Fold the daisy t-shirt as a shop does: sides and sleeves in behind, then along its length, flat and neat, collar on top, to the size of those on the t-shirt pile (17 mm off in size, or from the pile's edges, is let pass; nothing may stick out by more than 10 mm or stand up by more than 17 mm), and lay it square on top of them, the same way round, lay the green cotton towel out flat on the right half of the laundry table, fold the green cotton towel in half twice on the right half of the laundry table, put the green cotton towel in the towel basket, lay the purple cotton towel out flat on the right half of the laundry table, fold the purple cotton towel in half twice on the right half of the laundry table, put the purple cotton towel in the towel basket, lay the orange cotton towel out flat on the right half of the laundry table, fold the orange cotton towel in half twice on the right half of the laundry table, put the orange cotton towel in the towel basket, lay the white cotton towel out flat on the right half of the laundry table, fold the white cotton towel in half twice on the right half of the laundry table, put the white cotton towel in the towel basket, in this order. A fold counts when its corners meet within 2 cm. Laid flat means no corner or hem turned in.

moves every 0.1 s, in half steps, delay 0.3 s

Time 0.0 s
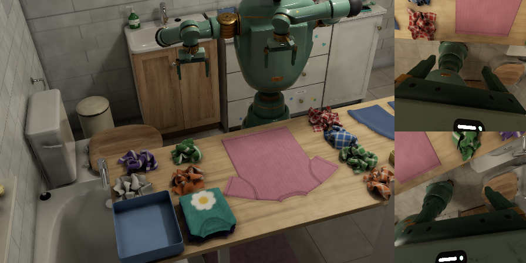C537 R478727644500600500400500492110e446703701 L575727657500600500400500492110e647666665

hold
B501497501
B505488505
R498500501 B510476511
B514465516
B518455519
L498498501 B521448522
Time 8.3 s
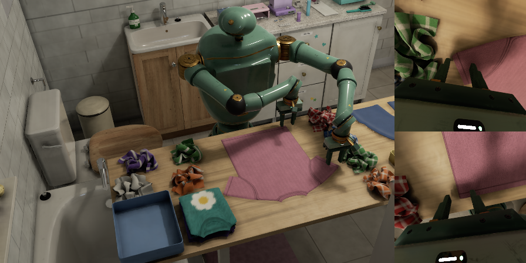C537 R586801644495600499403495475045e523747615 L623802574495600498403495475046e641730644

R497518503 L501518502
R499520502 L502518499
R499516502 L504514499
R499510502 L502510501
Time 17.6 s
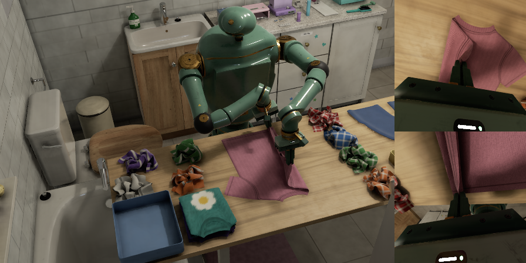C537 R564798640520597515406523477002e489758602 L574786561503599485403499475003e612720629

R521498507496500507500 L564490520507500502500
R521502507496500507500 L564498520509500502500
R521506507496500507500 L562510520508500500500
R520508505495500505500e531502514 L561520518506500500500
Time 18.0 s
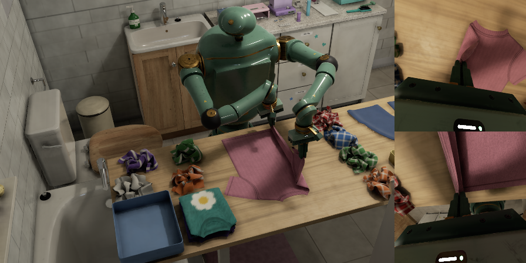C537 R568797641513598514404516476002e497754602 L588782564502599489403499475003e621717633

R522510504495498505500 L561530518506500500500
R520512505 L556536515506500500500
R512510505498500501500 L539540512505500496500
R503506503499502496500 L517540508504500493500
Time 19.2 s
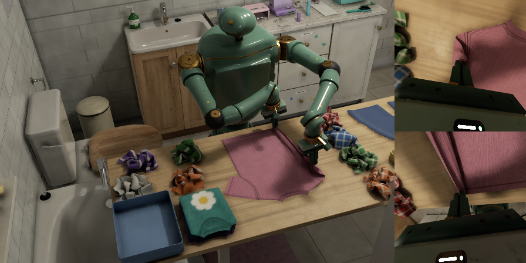C537 R571800642515598514405518476002e498757604 L598796567513599496404512474003e623724632

R479502491502500491500 L433500481489502499500
R479502493502500491500 L433502483489500499500
R478504496502502493500 L433506483489500499500
R478504496502500493500 L432510486487502499500
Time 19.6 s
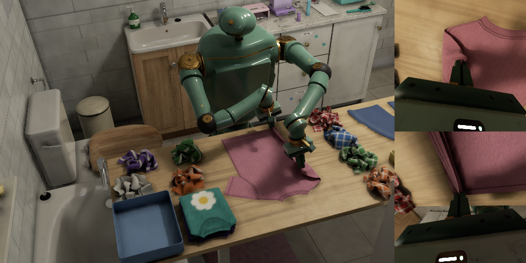C537 R567800641522596517406526477002e490761603 L585797564518598489405514474003e612723629

R479506498 L432514486486502502500
R479508498501500496500e467520507 L434516485484502502500
R482510497 L447514488486502502500
R489508497 L465510493490502503500
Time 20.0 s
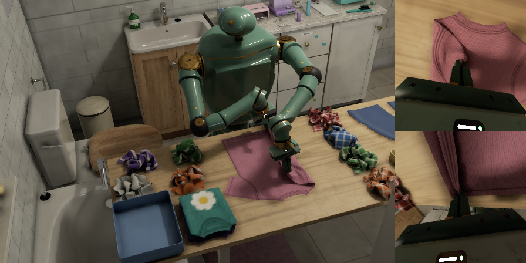C537 R562801640528594518408532478002e482765603 L570798560518597482405513473003e602725626

L484504496
R501502502499500498500
hold
hold
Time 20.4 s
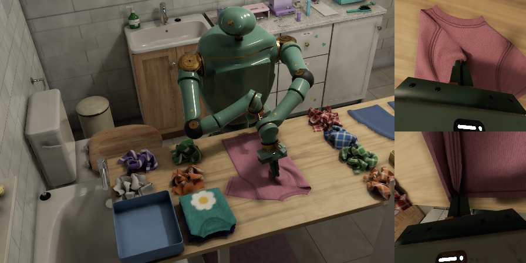C537 R558803639530594518408534478002e476767604 L559801558516595473404509473003e595728625

hold
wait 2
R492496500500500500538 L491500498500500500537
R485496498 L484500496
R482496495 L480500495
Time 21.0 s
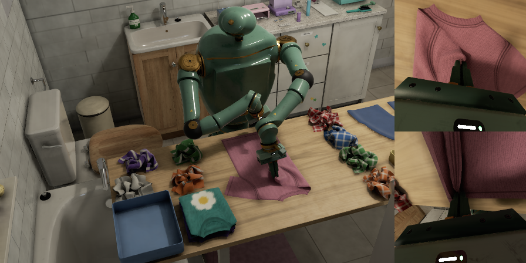C537 R558803639531593518409534478002e476768605 L558802557516595473404508474003e595728625

R482496495 L480500495
R479498493503500503500 L476500494496500501500
R475500492504500505500 L473500493494500502500
R473500493504500505500 L471500494495502504500
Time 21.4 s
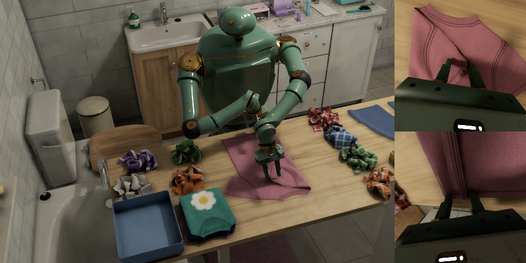C537 R556803639531593518409534478040e473768604 L556802556516595473404508474040e591729625

R471496492502498506500 L474498495495502504500
R466480491499498513500 L474484495495502505500e490488501
R463462487495498520500 L476468494496500507500
R467448484495498520500 L482456497498500507500
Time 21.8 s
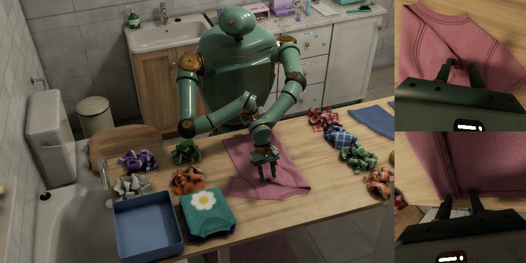C537 R551803637528594520408532479040e468766604 L550802555514594470404506474040e587731625

R473446485496500516500e506436478 L490456501497502505500
R483466492498500509500 L494470500499502502500
R493486498
hold
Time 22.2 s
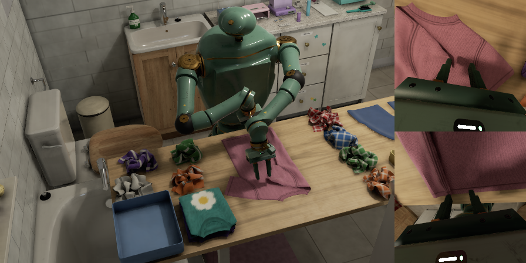C537 R544796634517597518405522477040e468755599 L545797554510594468403501474040e586728625

hold
R478494496499500502500 L506492507501500502500
R453486488495500504500 L513484511502500501500
R428478479493500504500 L517478518504500501500
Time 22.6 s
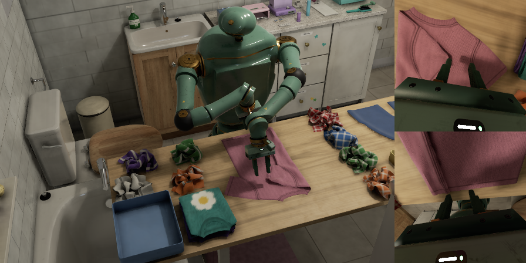C537 R541791633514597518404518477040e468750597 L544793554509594467403500475040e586726625

R409474471491500505500e408466511 L520474528509500502500
R407474464491500505500e402470521 L520472534509500502500
R410476459489500505500e404472529 L518472536509500502500
R409478451488500508500e406470535 L514472544511500503500
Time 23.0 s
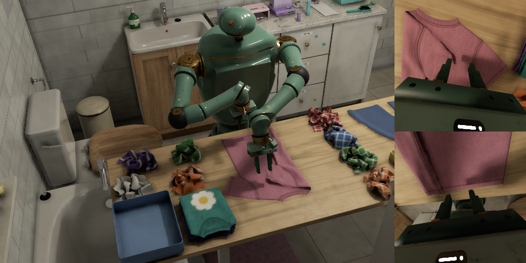C537 R532789630512598515404515476040e459746597 L547790556508595469403500475040e590723625

R412480444488500508500e412472541 L506476552511498503500
R421484433490500507500e425480544 L493484564513500503500
R432488421493500506500e439490540 L480494578518500503500
R452494412495500504500 L470498585518500505500
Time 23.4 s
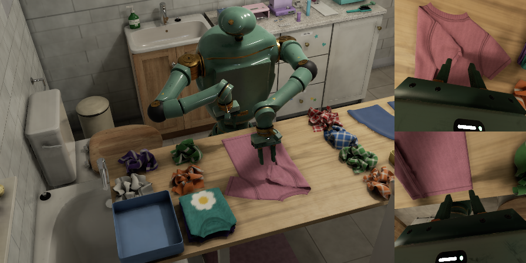C537 R513784621509599507404510475040e438740604 L551784564506597475403499475040e598717627

R469500403 L466500586518500503500
R486500398 L460498586516500504500
R494500398 L455500585516500504500
R502502398 L451498586516500504500
